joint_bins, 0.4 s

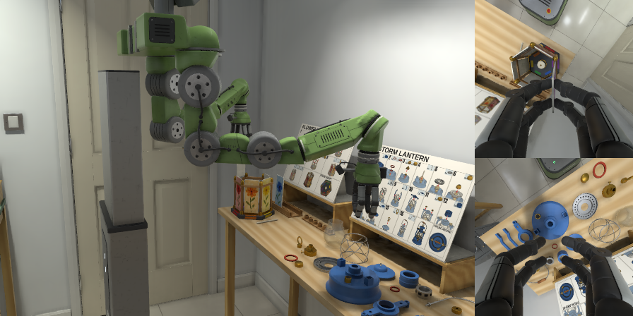R joints 24 3 73 34 58 -143 -28, 522 -387 1051, 1 3 -100, 49 87 3, 24, tips 19 -20 146, 18 20 146, -18 20 146, -18 -20 146. L joints 30 2 93 20 68 -153 -27, 487 417 1128, 1 -4 -100, -45 89 -5, 0, tips 18 4 145, 18 -8 145, -18 -7 145, -18 5 145. Torso joints 820. Base. Camera -269 -1251 1431, 40 90 -20, 92 -40 2

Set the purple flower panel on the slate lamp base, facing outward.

128 128 128 128 128 128 128 48 128 128 128 128 128 128 128 128 128 128 128 128 129 124 123 137 124 134 123 0 128 128 128 128 128 128 128 128 128 128 128 128 128 128 128 128
